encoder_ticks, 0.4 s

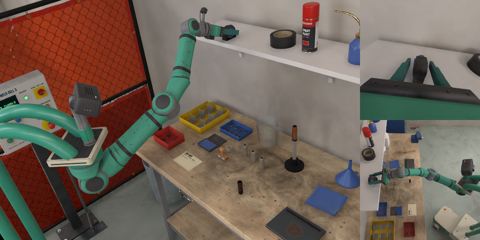R joints -28 113 -59 44 53 -67 -154, 681 680 662, 66 65 -37, 70 -71 0, 64. Camera 728 -1060 1280, -19 82 -54, 98 12 -16
1730,3337,1379,2543,2650,1289,301,64

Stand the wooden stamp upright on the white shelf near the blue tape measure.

1759,3330,1385,2604,2648,1265,330,64
